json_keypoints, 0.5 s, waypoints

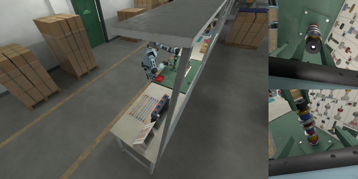R 441 -109 995, 74 60 -31, 63 -78 0, 110. L 500 -34 1048, 0 0 -100, 98 -19 0, 38. Base. Camera 442 -2267 2272, -28 67 -69, 94 32 -7
{"right": {"points": [351.9, -180.6, 1031.9, 399.7, -58.4, 994.5, 481.5, -159.5, 994.5]}, "left": {"points": [500.3, -33.7, 1168.3, 528.7, -39.8, 1048.2, 471.3, -28.6, 1048.3]}, "base": [0.0, 0.0, 0.000]}

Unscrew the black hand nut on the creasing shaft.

{"right": {"points": [352.0, -180.5, 1032.1, 399.8, -58.3, 994.6, 481.5, -159.4, 994.7]}, "left": {"points": [500.3, -33.7, 1169.2, 527.4, -39.2, 1049.2, 472.5, -29.0, 1049.3]}, "base": [0.0, -0.1, 0.000]}
